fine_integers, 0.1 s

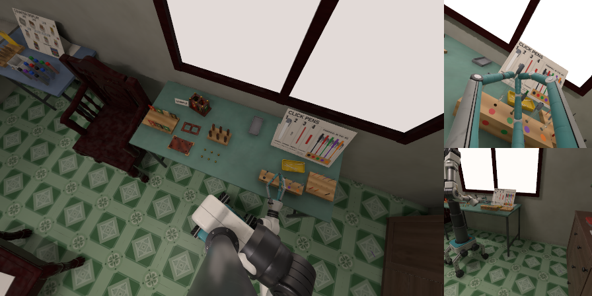R 423 -72 931, 92 39 0, 39 -92 0, 5, tips 0 -16 199, 5 3 199, -4 2 199. Base. Head 39 69. Camera 13 28 2039, 28 23 -93, 63 -78 0
42265,-7180,93142,-20074,-4067,-19979,482,0,-1598,19903,527,292,19892,-374,237,19949,0,0,0,6826,12000

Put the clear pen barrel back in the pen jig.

42743,-6645,92653,-20664,-4293,-19534,0,0,-1074,19757,-42,-23,19671,286,-247,19635,-3,10,1,6826,12000
